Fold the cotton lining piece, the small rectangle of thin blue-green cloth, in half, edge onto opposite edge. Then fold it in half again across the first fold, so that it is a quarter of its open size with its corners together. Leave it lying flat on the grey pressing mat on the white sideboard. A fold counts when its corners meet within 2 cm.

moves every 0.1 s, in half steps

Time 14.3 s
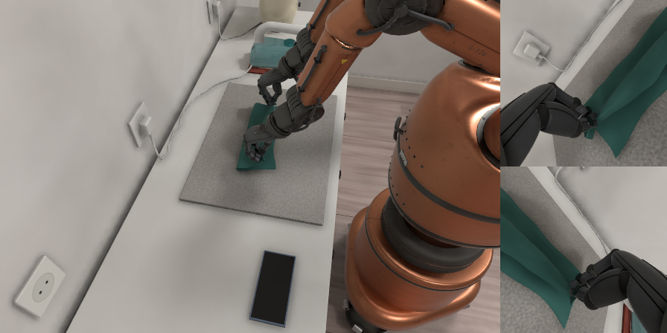C551 R508669450499600500402500522000t512529603i518536603m503536604r489538602e567557431 L500669399500600500598499479000t512468604i518462604m504462605r489462602e550554370

R501518513502480499500 L531514506501482502500
R500524511500486500500 L520524506500486500500
R501524506500492500500 L508528503500492500500
R501522502 L500524500
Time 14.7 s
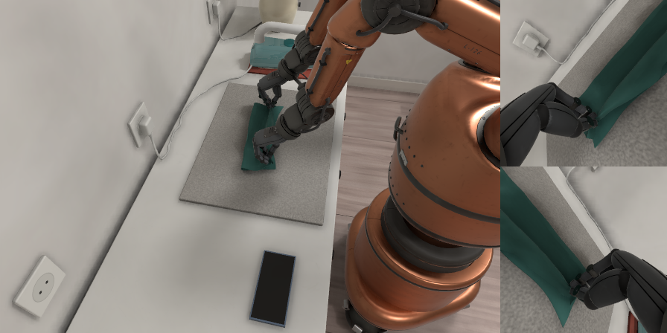C551 R509674452500600500401500511000t512530603i518536603m503536604r489538602e565560437 L504674400500600500599500489000t512468605i518461604m504462605r489462602e550557374

R498514501 L495518498
R500508500 L497510499
hold
L500502500
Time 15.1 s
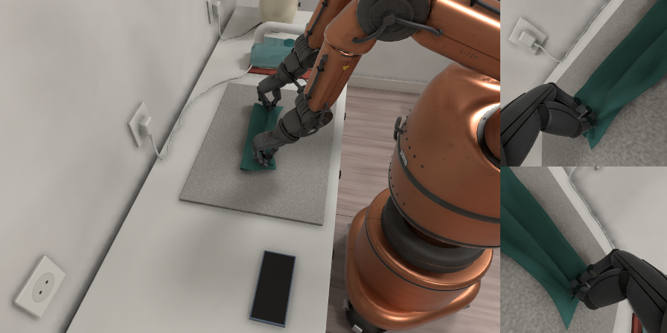C551 R508676452500600500401500511000t512530603i518536603m503536604r489538602e565562437 L504676400500600500599500489000t512468605i518461604m504462605r489462602e549560374

hold
Rt504524489r500501500 Lr500499500
R505502502t503515494i499495497m501501499r499507501 L504502498t503480491i498507496m500500498r499493502
R509502500t501497500i500514502m500516502r499515501 L506502499t501502498i500488501m499482502r498482502
R511502500t501484502i501527502m499527503r499524500 L508502499t500518500i500475501m500476501r499474501
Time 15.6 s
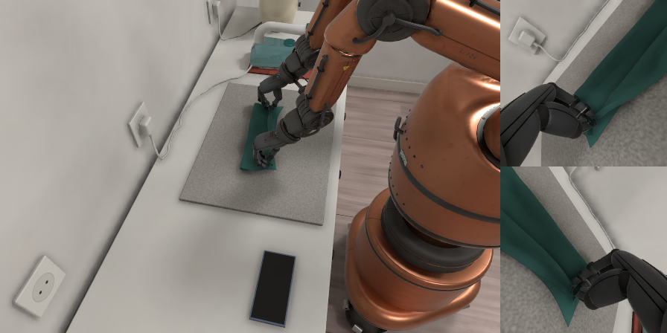C551 R509676452500600500401500511002t512530602i518544605m503546605r488548603e565562437 L504676400500600500599500489001t512467603i517454605m503453605r488450604e549560374

R511502500t501480502i500523501m501527501r501521499 L508500499t500523501i500476500m500479501r501482500
R508500499i500519499m501516499r501513499 L508498499t500518501i500481499m501482499r502492498
R508498499t500494500i499507499m501510498r501506499 L508500499t500507500m500486499r501495499
R508498499m500504499 L508500499i500498500
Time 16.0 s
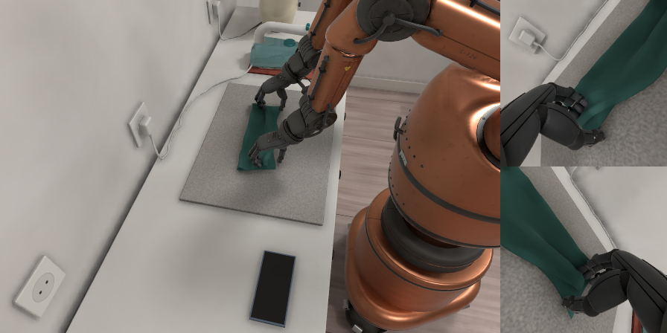C551 R511676452500600500401500511042t513512604i517566605m504568605r489566602e565561436 L506676400500600500599500489044t512487604i518432605m504431605r489435602e549559374

R510500498m500500501 L508498499i500502501m500499500r500497500
R510500498m500498501 L508498499m500503501
R511500500 L511500500m500504501
R509498500 L511500500
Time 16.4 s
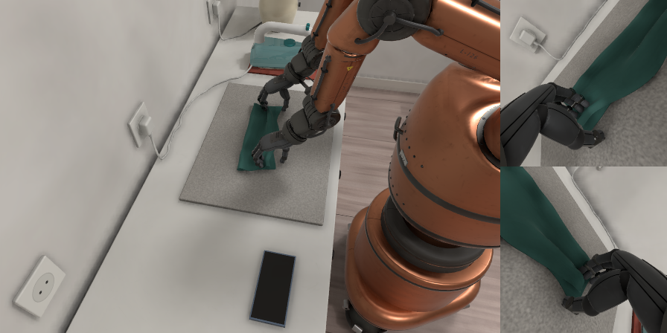C551 R513676451500600500401500511042t513512604i517566605m504567606r489566602e565561436 L508676399500600500599500489042t512488604i518434606m504432605r489434602e550559373

R509498500 L509500500m500502500
R509500500 L508500499m500502500
R508498499 L508498499
R506492499 L506492499
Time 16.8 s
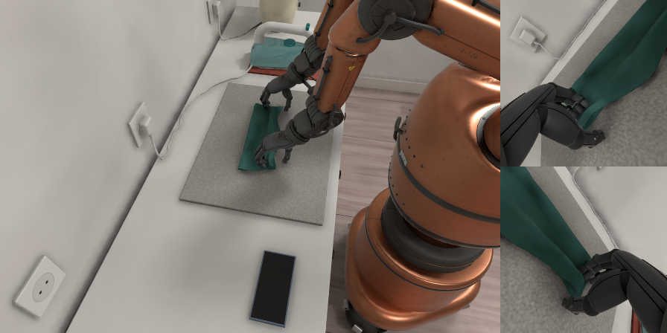C551 R515676451500600500401500511041t513512604i517566605m504566606r489566602e566560435 L510676399500600500599500489041t512488604i518434606m504434605r489434602e550559373

R502484499 L501484502
R494474501 L492472501
R485464500 L485464500
R478460501 L479462502
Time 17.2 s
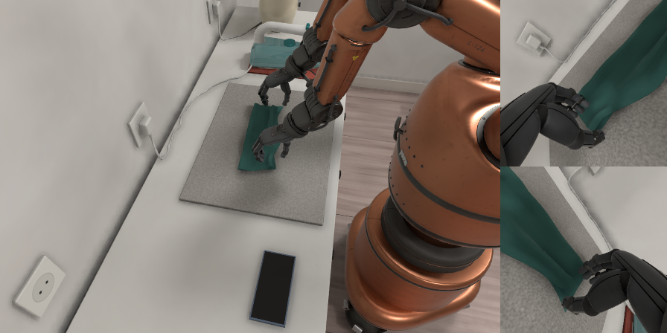C551 R513670451500600500401500511041t513512604i517566605m504566606r489566602e567556436 L508670400500600500599500489041t512488604i518434606m504435605r489434602e552554373

R477464501 L477464501
R484478503 L486478502
L494492501
R500498500
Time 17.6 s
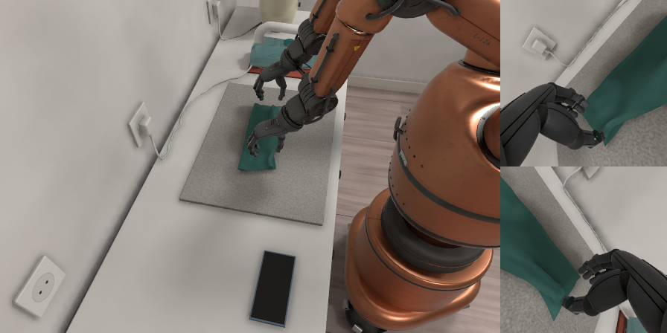C551 R510666452500600500401500511041t513512604i517566605m504566606r489566602e569553438 L505666400500600500599500489041t512488604i518434606m504435605r489434602e553551374

hold
R500500500t500505500i500496501m500495500r500495500
R498510501
R496520500499500503500t500505500i501495500m500494500r500495500
R494526501500500504500t500504500i501495500r500496500
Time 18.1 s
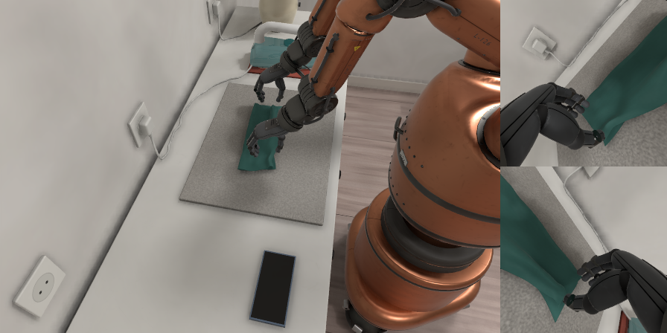C551 R510668452499600500401499511032t513517604i517562606m504561606r489562602e568555438 L505666400500600500599500489041t512488604i518434606m504435605r489434602e553551374

R494528501500500504500t500506499i500495499m500498499
R494526501t500502500i500498500m500499500r500499500
R494524501t500508498i500495499m500497499
R494520501t500499500i500501500m499500500
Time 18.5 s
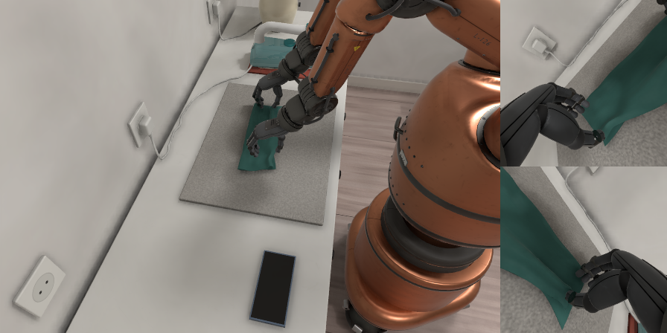C551 R508674452498600500401498511023t513522604i518557605m504558605r490559602e565561437 L505666400500600500599500489041t512488604i518434606m504435605r489434602e553551374

R494516501m500501500
hold
R500502500
hold
Rt500499501
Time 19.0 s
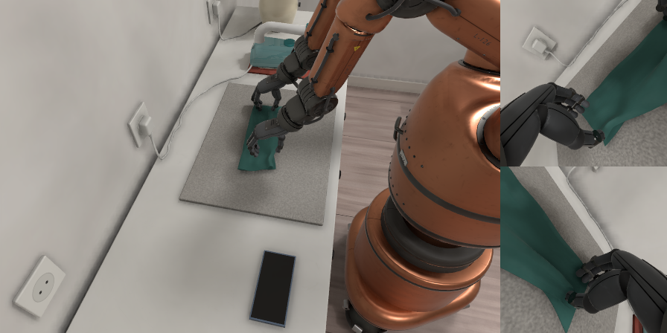C551 R507677452497600500401497511026t513520604i518559605m504559605r490559602e565563438 L505666400500600500599500489041t512488604i518434606m504435605r489434602e553551374

Rt500492501i500507500m500507500r500507500
R501500502t500479500i500517500m500517500r500517500
R503502503t500477499i500516500r500514500
R505502502t500480498m500510500r500510500
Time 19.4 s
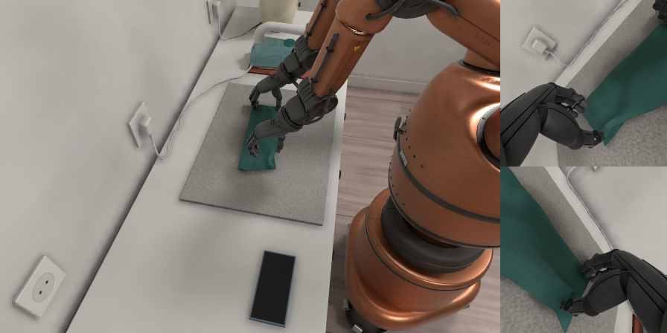C551 R507677452497600500401497511056t513504605i518573605m504573605r489573602e565563438 L505666400500600500599500489041t512488604i518434606m504435605r489434602e553551374

R507502501t500487498m500504500
Rm500503500
R505500502t500504500
R505500502t500509501
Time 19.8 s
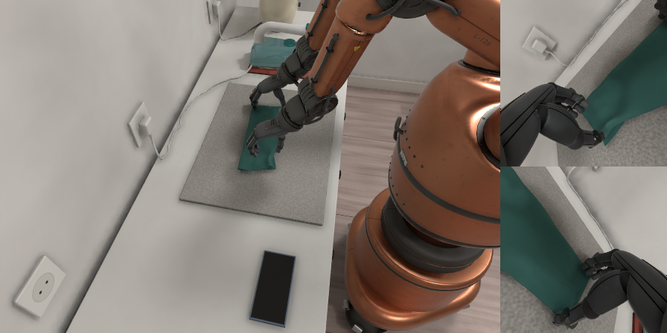C551 R508677452497600500401497511071t513493603i518577605m504577605r489577602e565563438 L505666400500600500599500489041t512488604i518434606m504435605r489434602e553551374

R505500502m499501500
R505500502i500498500m499500500r500497500
Rt500507501i500494500m500497500r500493500
R503500503t500510501i500493500m500496500r500493500
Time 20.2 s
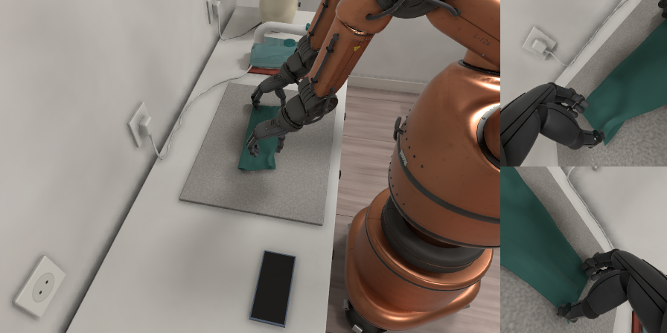C551 R509677453497600500401497511061t513502604i518575605m503576605r489574602e565563438 L505666400500600500599500489041t512488604i518434606m504435605r489434602e553551374

R505500502t500507500r500495500
R505500502t500504500m500497500r500496500
R504498500i500497500m500497500r500496500e500500489
R504490500m500497500r500496500e502494488
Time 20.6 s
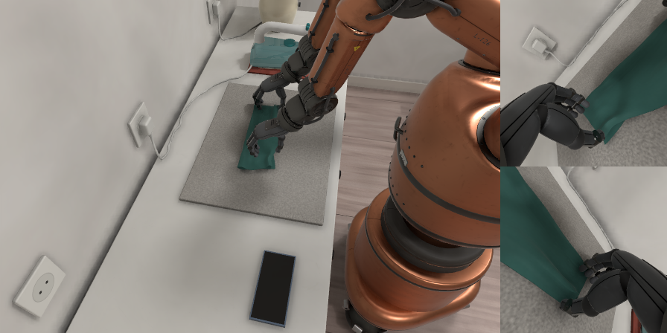C551 R510677453497600500401497511050t513508605i518570605m503572605r489567602e565562437 L505666400500600500599500489041t512488604i518434606m504435605r489434602e553551374

R502480499r500497500e505482498
R496458500i500499500m500498500r500498500e513464505
R493444499t500494500i500508500m500506500r500512500e518454507
R496460500e513470505
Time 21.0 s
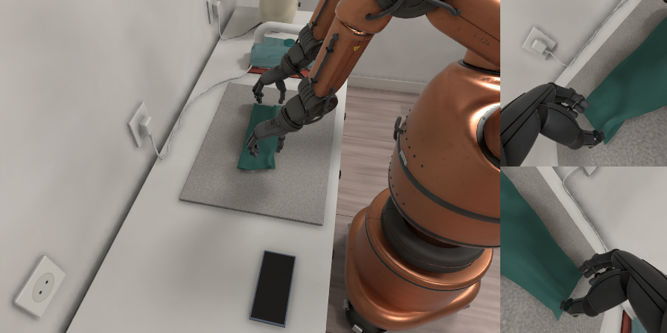C551 R510669453497600500401497511051t513507605i518570605m503571605r489567603e567555438 L505666400500600500599500489041t512488604i518434606m504435605r489434602e553551374

Re505488502
hold
hold
R496498480500488500500t500506500i500494500m500494500r500494500 L495482483
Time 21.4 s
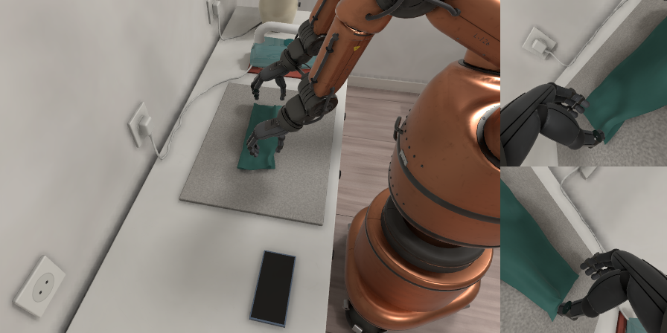C551 R509667453497600500401497511061t513503605i518576605m503576605r489577602e568554438 L505666400500600500599500489041t512488604i518434606m504435605r489434602e553551374

R493494459502474499500t500510500m500490500r500489500 L487464466
R491492449502466499500t500505500i500494500m500495500r500495500 L483456455500502500500
R491494445500464500500t500503500i500494500m500495500r500495500 L483456451
R491494445500464500500t500501500i500498500m500499500 L481460447500502500500
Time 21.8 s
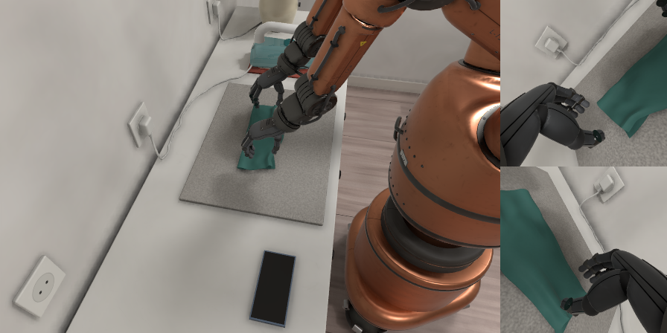C551 R508666445498600500400498491047t513510605i518570605m503569605r489569602e568553441 L502659392500600500599500488041t512488604i518434606m504435605r489434602e555544366

R489494446500464500500t500512499i499494500m500496500 L479462446
R490496443500466500500t500504500i500497500m500499500 L478462444500502500500
R491496445500466500500t501515497i500490499m500494499 L478464444500504500500
R493498444499464498500t500496500i500501500m501500500 L477466442500504500500
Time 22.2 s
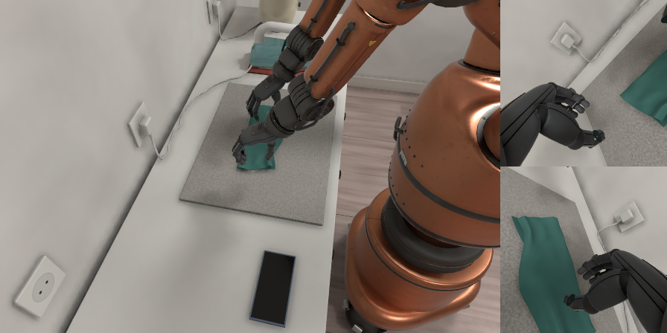C551 R506665431498600500408499462033t513518604i518563605m503565605r489566602e568555446 L497650379500600500599500486041t512488604i518434606m504435605r489434602e557538356

R491498445501464497500m500501500 L478470444
R492498451502468499500t499492501 L480474450500502500500
R492498458500472500500 L483478455500504500500
R491496458498472501500 L483480457500504500500
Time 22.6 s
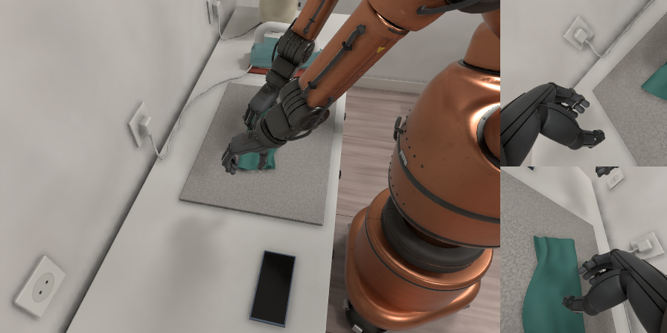C551 R504666419500600501420501440040t513513604i517565605m503566605r489566602e569566464 L492644367500600500599500484041t512488604i518434606m504435605r489434602e559536347

R488492457498468501500 L483480455500504500500
R492494451500464500500 L482480453500504500500
R493498453500464500500 L483482455
R493502455500464500500 L485486461500504500500
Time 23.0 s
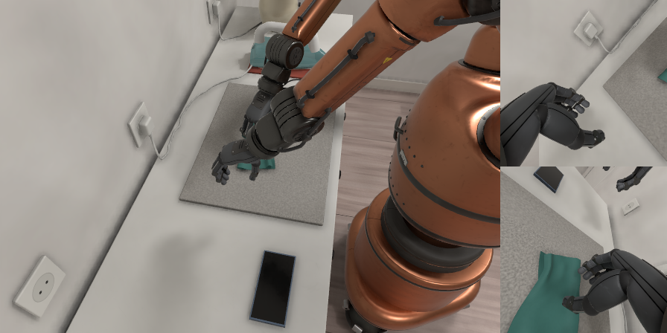C551 R501665410499600501438501422040t513513604i517565605m503566605r489566602e569584471 L488640357500600500598500481041t512488604i518434606m504435605r489434602e561535339

R494504461500464500500 L488488468
R495504463500464500500 L491490474502502499500
R496506467500464500500 L493492479500502500500
R497508473500464500500 L496494486500504500500
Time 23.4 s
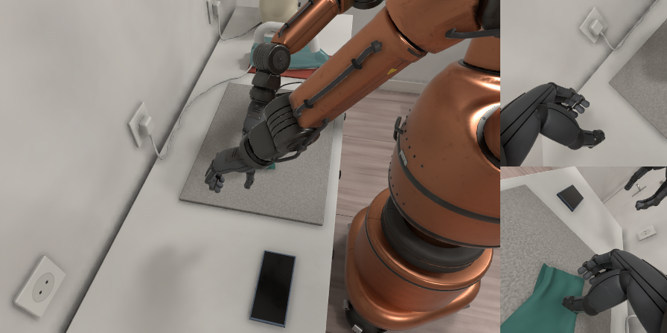C551 R500666402500600501461501408040t513513604i517566605m503566605r489566602e567595465 L486638351500600500598500479041t512488604i518434606m504435605r489434602e561536334

R497508477500466500500 L497496493
R496512482500470500500
R498516486500476500500
R500514491500486500500 L502500499500502500500
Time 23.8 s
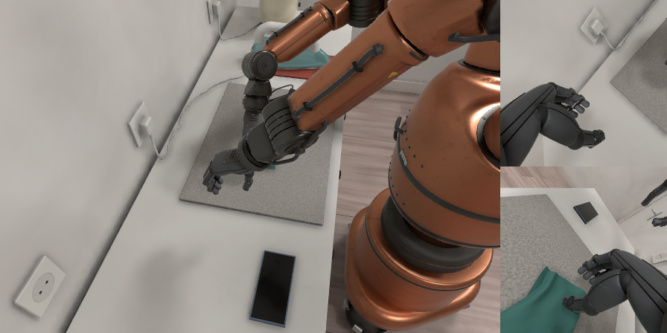C551 R499669398500600501483501401040t513513604i517566605m503566605r489566602e565601457 L486637350500600500597500477041t512488604i518434606m504435605r489434602e562536333

R500506496500494500500
hold
hold
hold
R501506502
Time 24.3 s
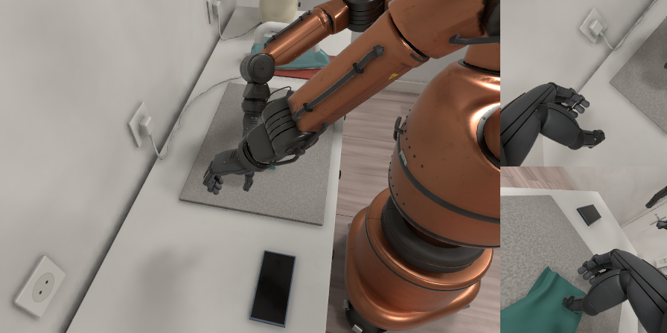C551 R499670397500600501486501401040t513513604i517566605m503566605r489566602e565602455 L486637350500600500597500476041t512488604i518434606m504435605r489434602e562536332

R501518506
R501526508
R501526506
R499522503
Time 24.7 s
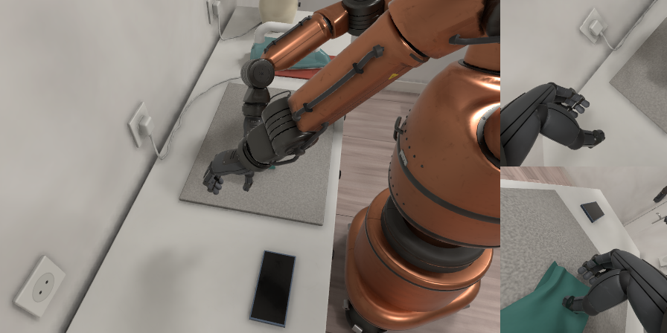C551 R499675398500600501486501401040t513513604i517566605m503566605r489566602e565605454 L486637350500600500597500477041t512488604i518434606m504435605r489434602e562536333

R500514500
R500506500
R501504502
R502506499
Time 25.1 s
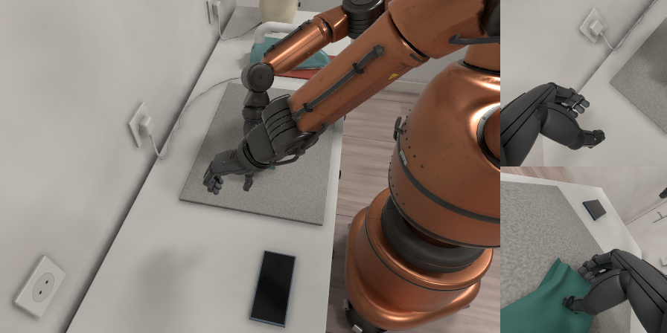C551 R499677399500600501486501401040t513513604i517566605m503566605r489566602e565607453 L486637350500600500597500477041t512488604i518434606m504435605r489434602e562536333

R502508499
R500508500
hold
hold
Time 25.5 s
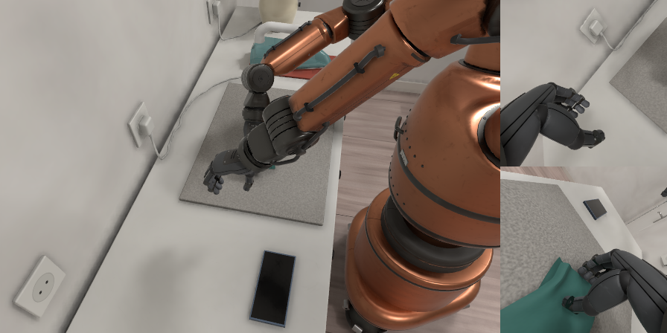C551 R499678398500600502485502401040t513513604i517566605m503566605r489566602e565607453 L486637350500600500597500477041t512488604i518434606m504435605r489434602e562536332

L498500501
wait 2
R503508501502500499500
R502508499506500499500
hold
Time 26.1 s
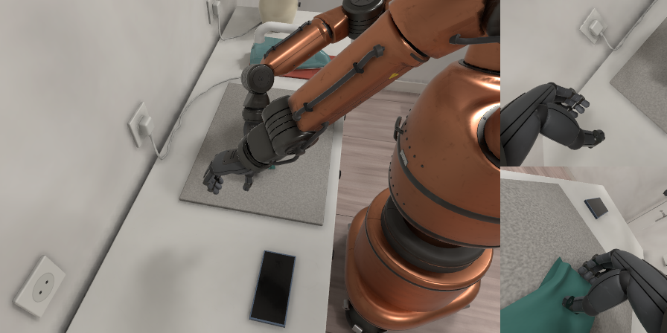C551 R499678398500600504485504401040t513513604i517565605m503566605r489566602e565606452 L486637350500600500597500477041t512488604i518434606m504435605r489434602e562536333

hold
hold
R502508504t500506500i500496500m500496500r500495500
R502508505
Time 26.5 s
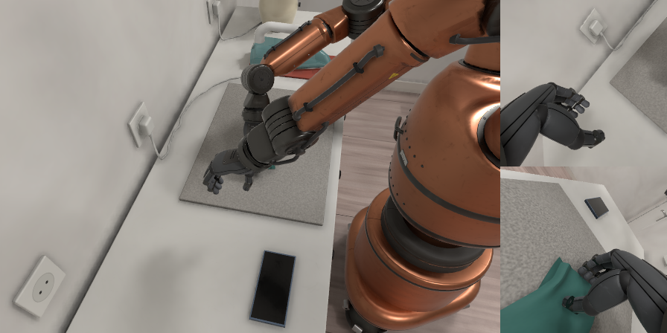C551 R499678398500600504485504401039t513513604i517565605m503565605r489565602e565606452 L486637350500600500597500477041t512488604i518434606m504435605r489434602e562536333

R503508507t500506500m500496500r500495500
R504508509t500505500m500496500r500494500
R502508510t500505500m500496500r500494500
R502508510t500505500i500501500m500496500r500494500
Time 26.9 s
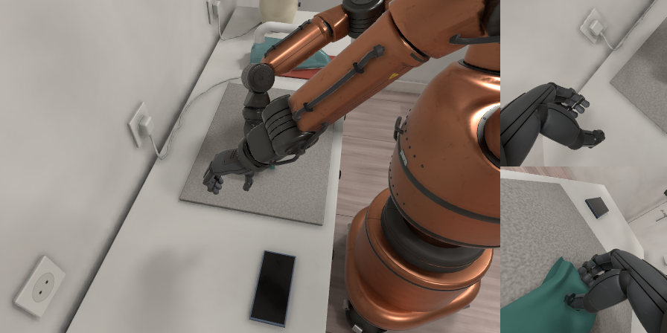C551 R500678399500600504485504401031t512518605i517565605m503559605r489558603e565606453 L486637350500600500597500477041t512488604i518434606m504435605r489434602e562536333

R502508510t500505500i500501500m500496500r500494500
Rt500505500m500496500r500494500
R501508508t500505500m500496500r500494500
R502508510t500505500i500500501m500496500r500494499
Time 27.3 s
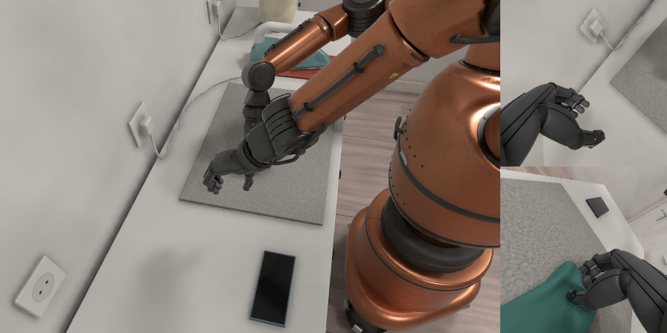C551 R500678400500600504485504401027t513522605i517567605m503556605r489552603e565606454 L486637350500600500597500477041t512488604i518434606m504435605r489434602e562536333

R504510509t500505500m500496500r500494499
R504510509t500505500m500496500r500494500
R503510507t500505499i500501499m500495500r500495500
R503510507t500505499i500502499m500495500r500495500
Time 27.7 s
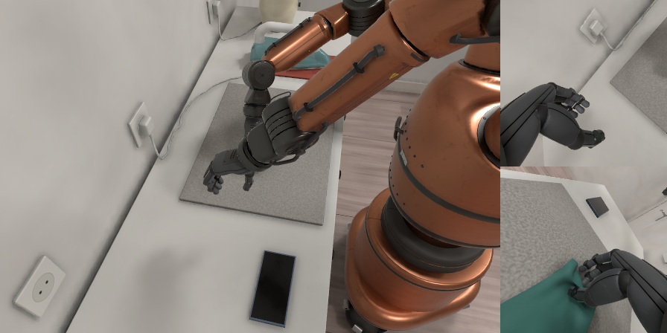C551 R500678402500600504485504401020t513528605i517571606m503550605r489544602e566606455 L486637350500600500597500477041t512488604i518434606m504435605r489434602e562536333

Rt500505500m500495500r500494500
Rm500499500
Rt500501499i500498500m500498499r500501500
Rt501513495i500491500m501494498r501513499
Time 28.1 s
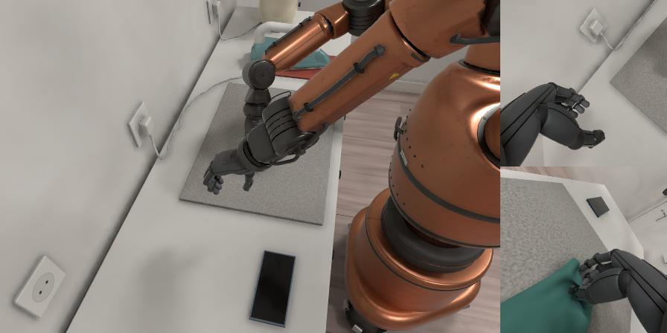C551 R500678402499600504485504401018t513530605i517571605m503550606r489540603e566605456 L486637350500600500597500477041t512488604i518434606m504435605r489434602e562536333

Rt502523490i500484499m501491497
Rt504529485i500481497m501489495
Rt503522488m500489496r500503500
Rm500488496r499500500
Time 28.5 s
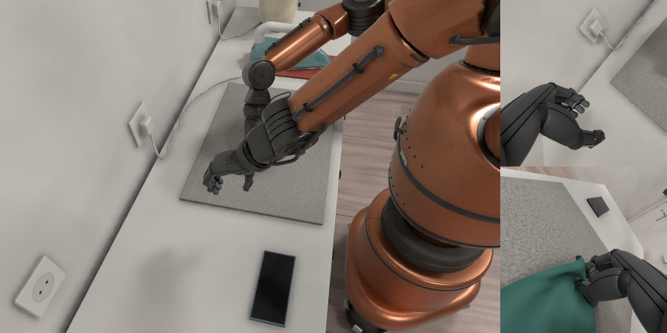C551 R500678402499600504485504401000t515543600i518558604m503549605r490552602e566606456 L486637350500600500597500477041t512488604i518434606m504435605r489434602e562536333

Rr500499500
Rt501516491i499491498r500498500
Rt501516491m502489496
Ri500490497m502489495
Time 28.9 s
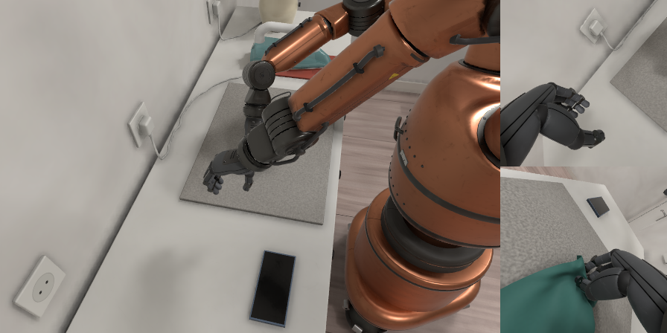C551 R500678402499600504485504401000t516545600i517559605m503547605r490550602e566606456 L486637350500600500597500477041t512488604i518434606m504435605r489434602e562536333

Rt501516490i500489497m502488495r500499500
hold
hold
R502494505
R505480511
